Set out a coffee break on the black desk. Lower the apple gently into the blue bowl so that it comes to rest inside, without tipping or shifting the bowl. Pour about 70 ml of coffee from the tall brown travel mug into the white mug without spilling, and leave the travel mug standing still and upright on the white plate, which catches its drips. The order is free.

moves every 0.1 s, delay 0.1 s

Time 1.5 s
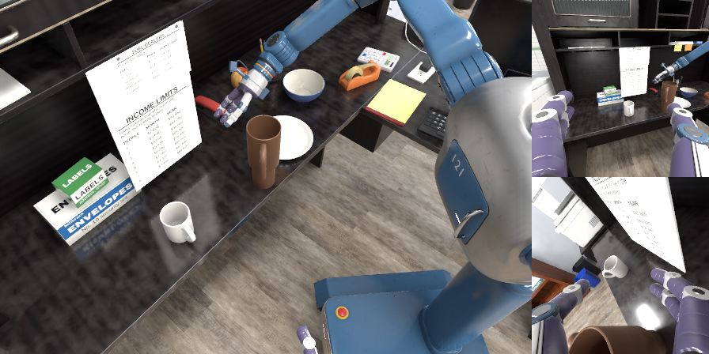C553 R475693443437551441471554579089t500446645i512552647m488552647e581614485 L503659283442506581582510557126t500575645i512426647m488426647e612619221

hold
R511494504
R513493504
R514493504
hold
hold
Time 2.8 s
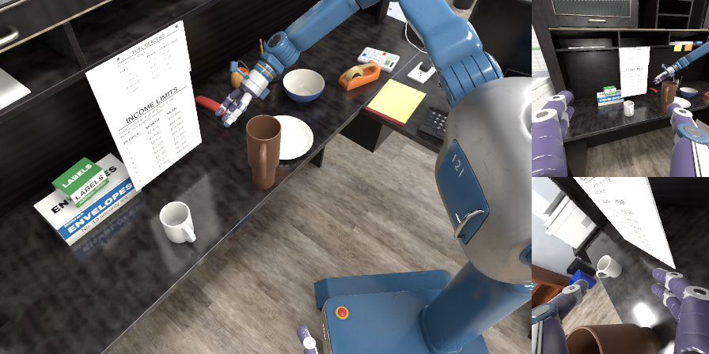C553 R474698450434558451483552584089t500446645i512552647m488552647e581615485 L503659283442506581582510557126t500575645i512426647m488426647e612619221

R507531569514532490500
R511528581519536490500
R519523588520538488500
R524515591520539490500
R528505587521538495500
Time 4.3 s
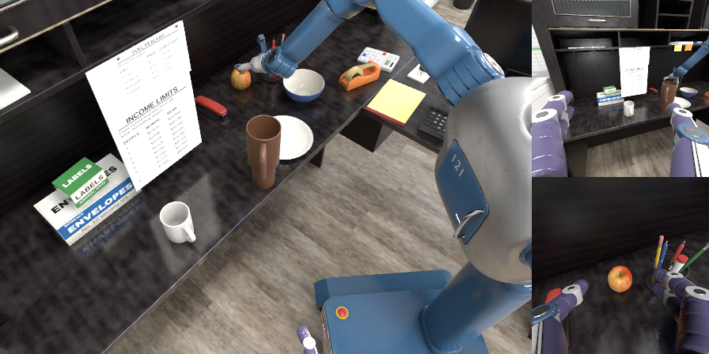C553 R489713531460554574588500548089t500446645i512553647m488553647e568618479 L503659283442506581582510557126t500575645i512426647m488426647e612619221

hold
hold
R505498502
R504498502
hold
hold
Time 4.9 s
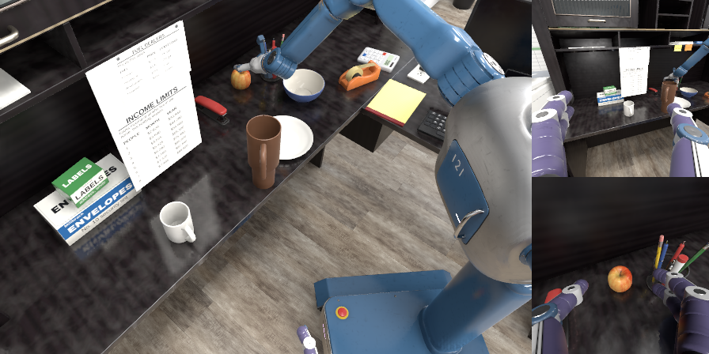C553 R489713531460554574588500548089t500446645i512553647m488553647e567618479 L503659283442506581582510557126t500575645i512426647m488426647e612619221

hold
hold
R506500502e478506485 L514500496e479479509
R505508502e478514485 L514507496e479487509
R505517502e477522484 L513515496e478494509
R505521502e475526483 L513520496e476496510
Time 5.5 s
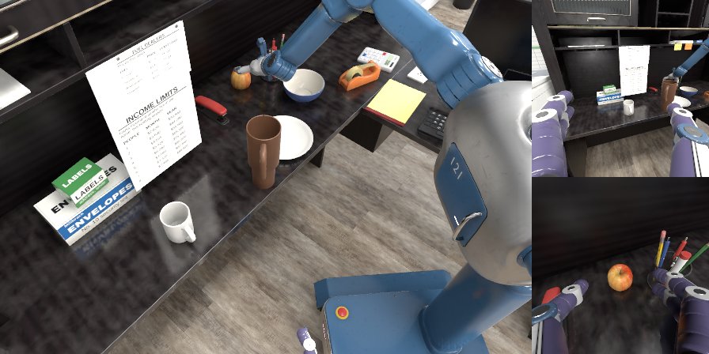C553 R489718531460554574588500548089t500446645i512553647m488553647e567623478 L503663283442506582582510557126t500575645i512426647m488426647e612623221

R505523502e474527483 L513523496e474495510
R505521502e475525483 L513520496e476496510
R505515502e480522486 L512513496e480498509
R505507501e484516488 L512505496e483495508
R505499502 Le482486508
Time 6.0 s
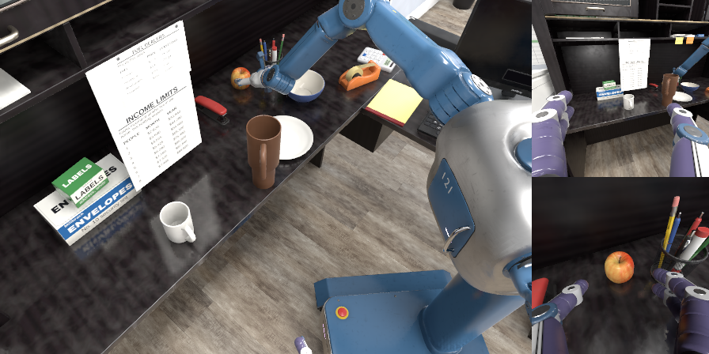C553 R489729530460554574588500548089t500446645i512553647m488553647e567633478 L503674283442506581582510557126t500575645i512426647m488426647e612633221

hold
hold
hold
R500507509 L513497496
R496516518
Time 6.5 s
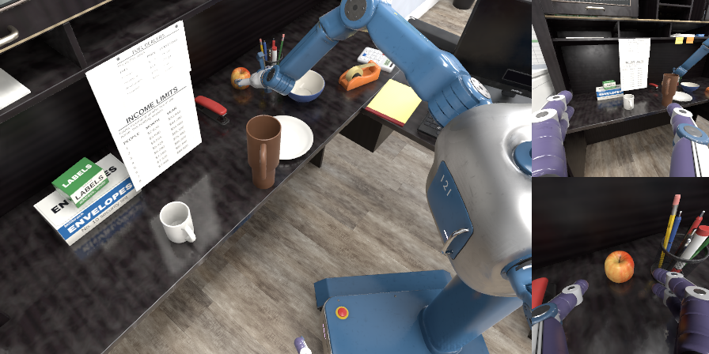C553 R488729532460554574588500548089t500446645i512553647m488553647e565634477 L503674283442506581582510557126t500575645i512426647m488426647e612633221

R492523525
R491525528
R491522526
R493516520500500499500t500503500
R497510514t500507500i500498500m500498500
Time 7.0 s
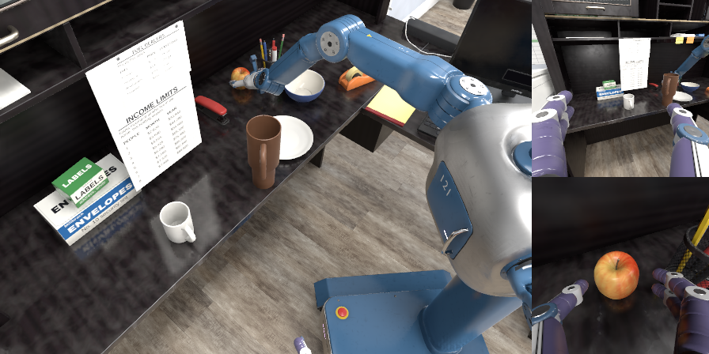C553 R481742545461555574588499547089t500446645i512553647m488553647e552650468 L503674284442506581582510557126t500575645i512426647m488426647e612633221

R500507509500500500500t500502500i500497500m500497500
R503502503t500506500
R506498499t500510500i500494500m500494500
Rt500515499i500490500m500490500
Rt500499500i500496500m500496500
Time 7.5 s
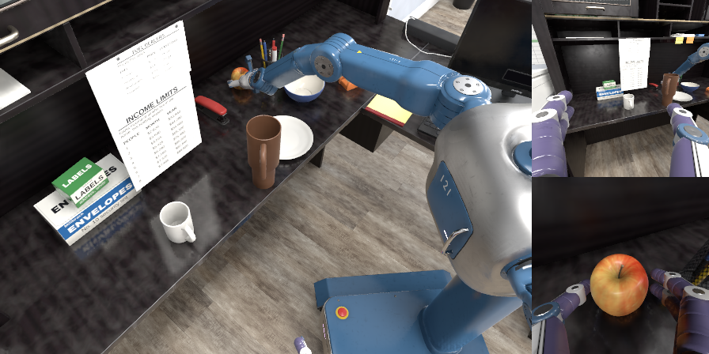C553 R478745549461555574588499548071t500458645i512547647m488547647e550658465 L503674283442506581582510557126t500575645i512426647m488426647e612633221

Rt500491500i500489500m500489500
Rt500496501i500498500m500497500
Rt500506500i500495500m500493500
Rt500515499i500494499m500493499
Rt500512499
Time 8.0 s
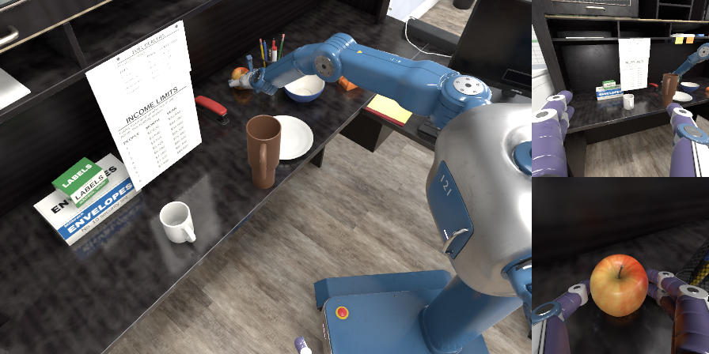C553 R479745549461555574588499548066t500457646i512540647m488541647e551658465 L503674283442506581582510557126t500575645i512426647m488426647e612633221

Rt500516498i500488498m500486498
Rm500485498
Ri500488499
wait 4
R509496495
hold
hold
hold
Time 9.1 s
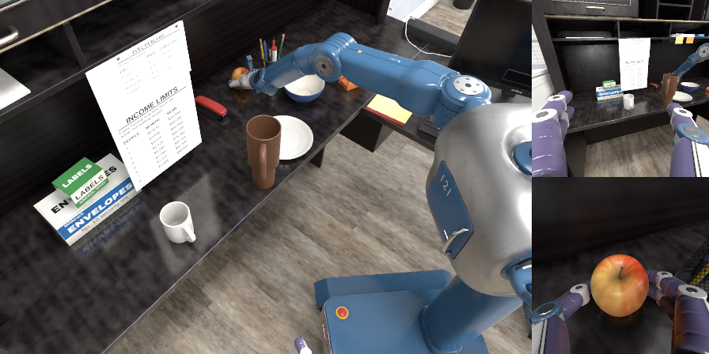C553 R479745549461555574588499547064t500457646i512538647m488540647e551658465 L503674283442506581582510557126t500575645i512426647m488426647e612633221

R510494493499504501500
R513491489498508502500
R516486485498512503500
R520483483497515503500
R524479482495517503500
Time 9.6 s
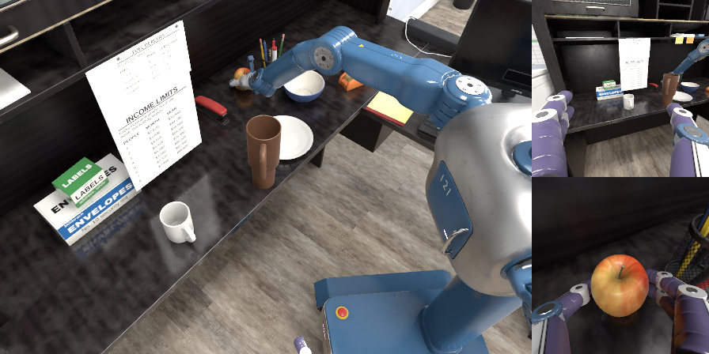C553 R482741544470557577594504534064t500457646i512538647m488540647e550650465 L503674283442506581582510557126t500575645i512426647m488426647e612633221

R527477483494518503500
R528475486494518502500
R529474488493519501500
R530474490493519501500
R531474492493519501500
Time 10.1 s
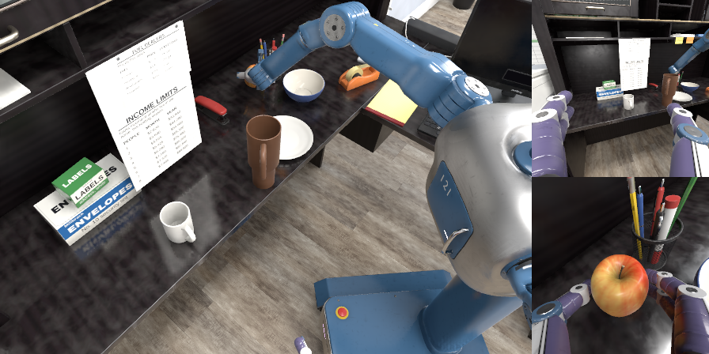C553 R494731536492565575599510501064t500457646i512538647m488540647e556634470 L503674283442506581582510557126t500575645i512426647m488426647e612633221

R532476495493518501500
R534476496493519501500
R534478498493519501500
R534479499493519500500
R535483501493518500500
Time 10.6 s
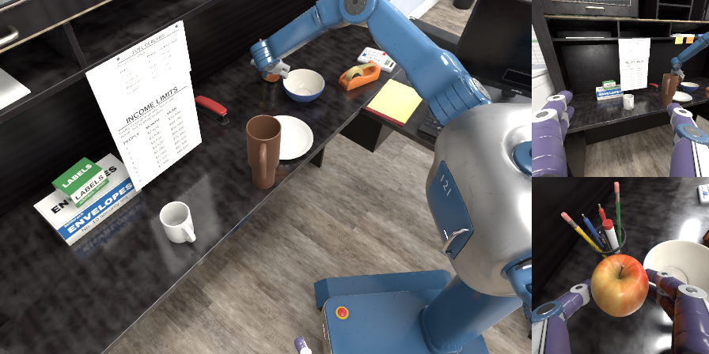C553 R508721534513575565594511469064t500457646i512538647m488540647e567627477 L503674283442506582582510557126t500575645i512426647m488426647e612633221

R536486502493519501500
R537489503493519500500
R538491504493518500500
R540495504493518500500
R540498504493517500500
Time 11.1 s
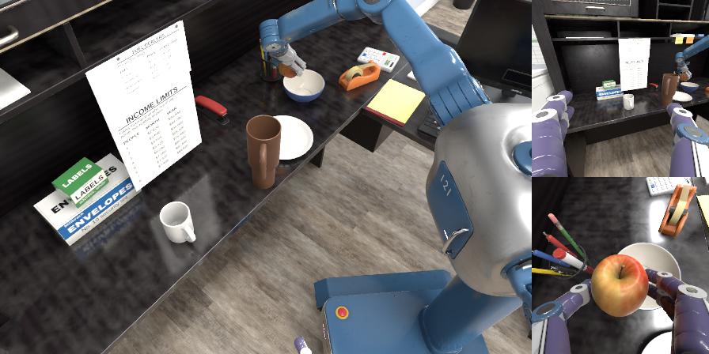C553 R524718534530583547579506439064t500457646i512538647m488540647e579630484 L503674283442506582582510557126t500575645i512426647m488426647e612633221

R536500504494514499500
R532501503495512499500
R526500501497509499500
R523499500498507499500
R517497500499504499500
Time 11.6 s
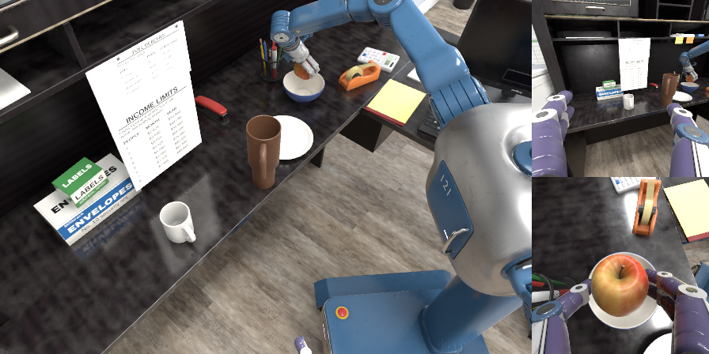C553 R536721536538586533566500425064t500457646i512538647m488540647e585635488 L503674283442506581582510557126t500575645i512426647m488426647e612633221

R513496499
hold
hold
R509504498
R509515498
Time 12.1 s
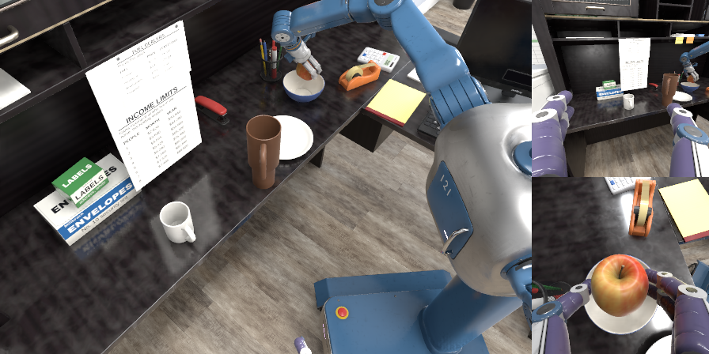C553 R537723536539586532565499424064t500457646i512538647m488540647e584635487 L503674283442506581582510557126t500575645i512426647m488426647e612633221

R508522498
R506522498
R506519498
R506515498
R506510498
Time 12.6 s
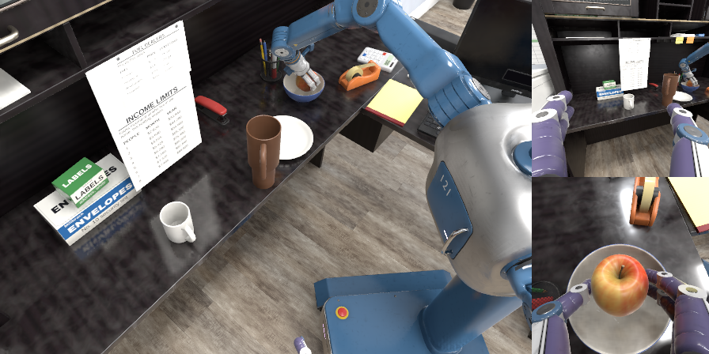C553 R537736535539586532565499424064t500457646i512538647m488540647e574637483 L503674283442506581582510557126t500575645i512426647m488426647e612633221

R506506499
R506504499
R506502498
R506499499
hold
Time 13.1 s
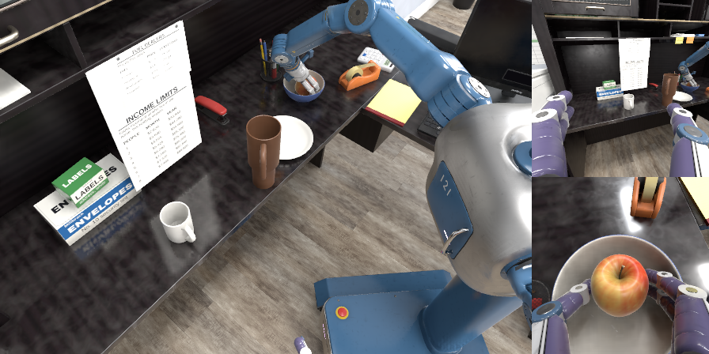C553 R537740535539586532565499424064t500457646i512538647m488540647e571639482 L503674283442506581582510557126t500575645i512426647m488426647e612633221

hold
hold
R506497499t500512499i500492499m500490499
Rt500504500i500497500m500497500
Rt500499500i500501500m500501500
Rt500497500i500503500m500503500
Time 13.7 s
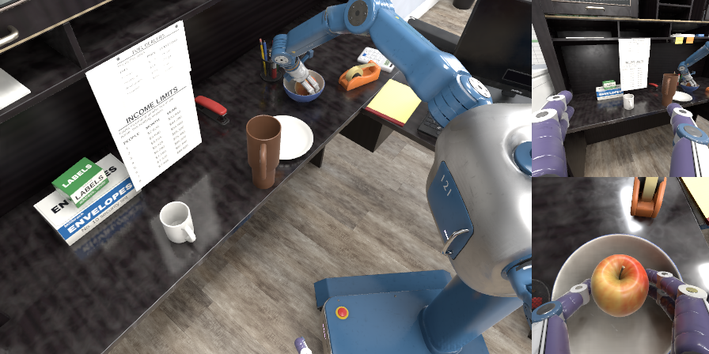C553 R537741535539586533565499424066t500457646i512539647m488541647e570639482 L503674283442506581582510557126t500575645i512426647m488426647e612633221

Rt500495500i500505500m500505500
Rt500493500i500510500m500507500
Rt500495500i500508500m500508500
Rt500498500i500505500
R506493498i500501500m500507499
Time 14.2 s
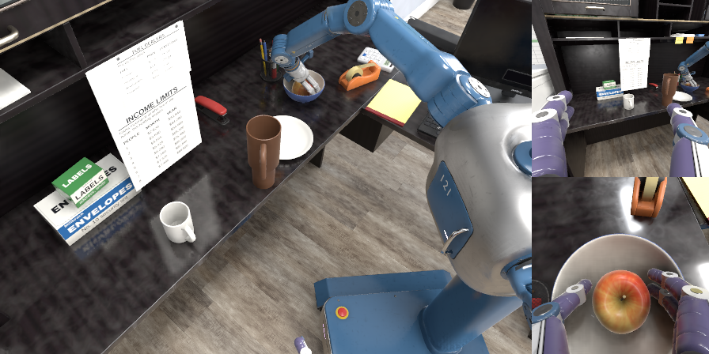C553 R537741535539586532565499424080t500450646i512548647m488546647e570639482 L503674283442506581582510557126t500575645i512426647m488426647e612633221

R505486498t500501500
R505478497
R504471495
R503467494m500498500
R499464492
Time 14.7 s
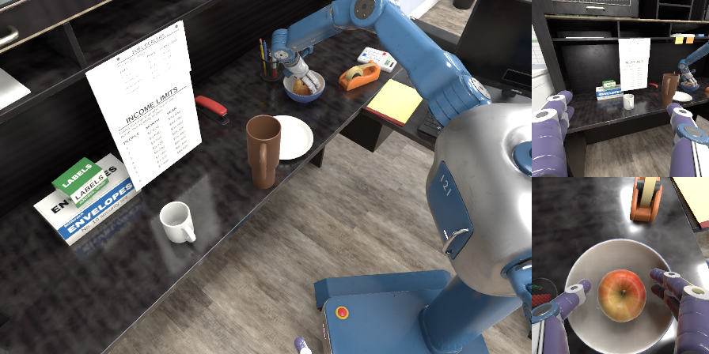C553 R535733534538586532565499424082t500451646i512548647m488552646e577635484 L503674283442506581582510557126t500575645i512426647m488426647e612633221

R495463489501501498500m500497501
R490462485503501496500
R488467481504500495500m500499500
R493478478504497496500
R503491476502495498500t500499500i500501500m500501500
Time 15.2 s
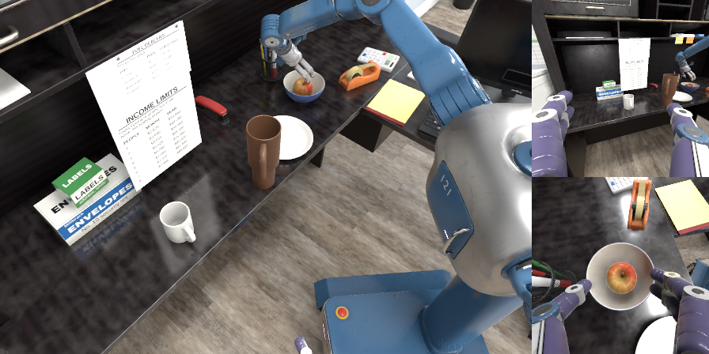C553 R527716527542583537566500425080t500451646i512548647m488549647e574627480 L503674283442506581582510557126t500575645i512426647m488426647e612633221

R509498472502492499500m500501500
R511500466502489500500t500497500i500502500m500502500
R511502457503485500500t500498500
R512504451504481501500t500497500i500503500m500503500
R514507448505477501500
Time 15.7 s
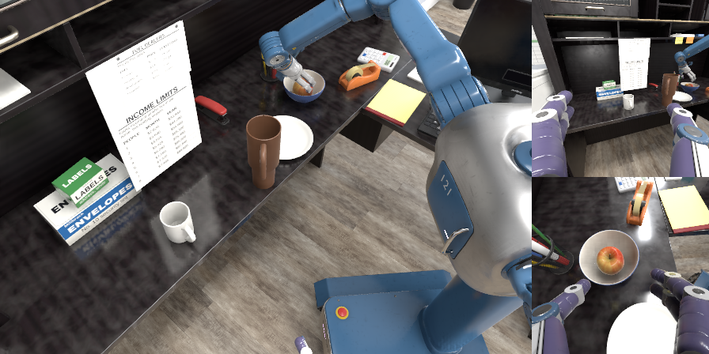C553 R527717508532581550581504441084t500449646i512550647m488550647e582626484 L503674284442506581582510557126t500575645i512426647m488426647e612633221

R516510449506475501500t500497500i500504500m500504500
R517514451508474501500t500497500
R516516455510473501500t500497500i500504500m500503500
R515518458510473500500
R513519461510475500500t500497500i500503500m500503500
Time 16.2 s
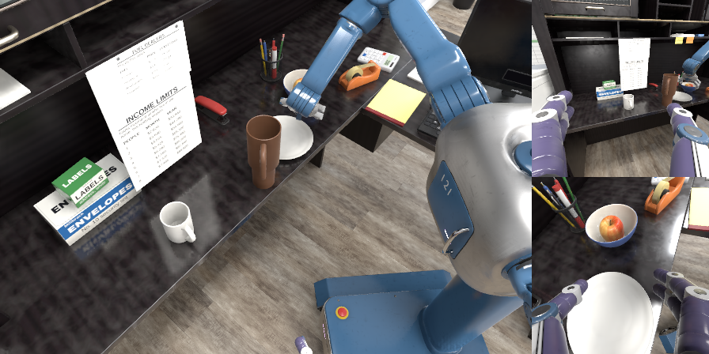C553 R531724481500571570598514486092t500445646i512554647m488554647e569620475 L503674284442506581582510557126t500575645i512426647m488426647e612633221

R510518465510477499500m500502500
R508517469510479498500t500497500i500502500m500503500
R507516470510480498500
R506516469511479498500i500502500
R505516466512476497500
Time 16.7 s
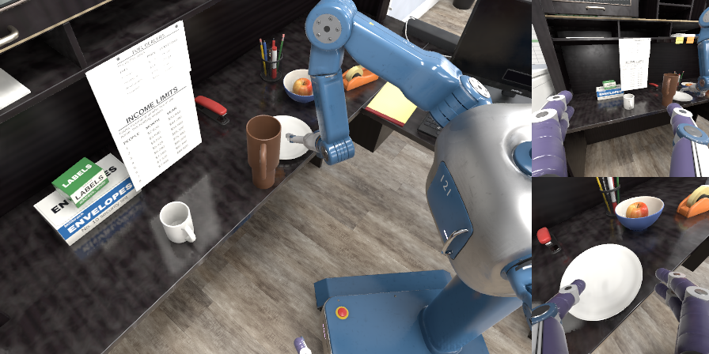C553 R534734462471557577595510529098t500442646i512557647m488557647e535625429 L503674283442506581581510557126t500575645i512426647m488426647e612633221

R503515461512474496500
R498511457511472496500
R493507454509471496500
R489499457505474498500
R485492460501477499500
